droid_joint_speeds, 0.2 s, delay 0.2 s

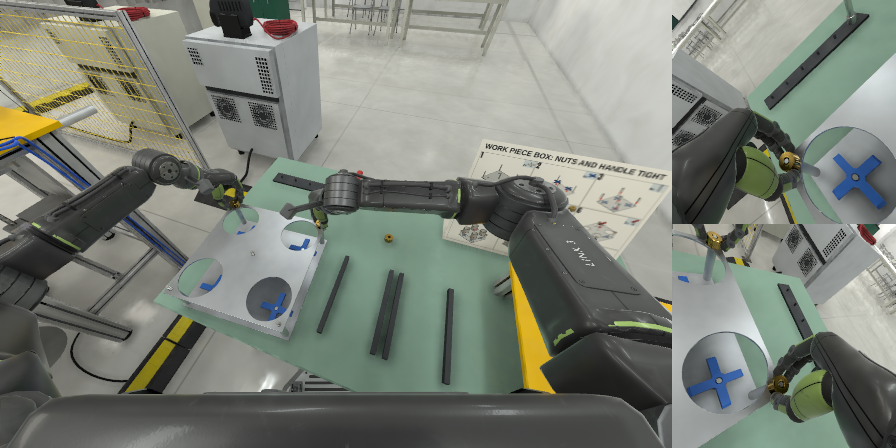R joints 78 18 -91 101 44 -71 68, 487 44 106, -1 1 -100, 93 37 0, 17, tips 13 31 124, 24 63 126, 7 62 126, -10 40 65, -21 39 59. L joints 58 57 -59 87 75 -55 -4, 566 307 104, 1 0 -100, -88 48 -1, 20, tips 15 -27 124, 24 -62 126, 6 -61 126, -10 -40 66, -22 -39 59. Torso joints 429. Base. Head 0 52. Camera 99 2 591, 62 0 -79, 0 -100 0

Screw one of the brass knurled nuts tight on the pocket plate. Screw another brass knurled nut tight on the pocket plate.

[-0.12, -0.42, 0.15, -0.34, -0.06, -0.95, 1.00, 1.00, 0.012, 0.016, -0.005, -0.001, -0.009, -0.001, -0.002, -0.013, -0.005, 0.000, 0.000, -0.007, 0.004, 0.003, -0.007, 0.18, -0.38, 0.12, -0.83, 0.60, -0.84, -1.79, 1.00, 0.001, -0.023, -0.011, -0.001, 0.019, -0.010, 0.000, 0.013, -0.007, 0.000, 0.000, -0.009, 0.003, 0.000, -0.006, 0.000, 0.000, 0.000, 0.00, 0.00, 0.00]
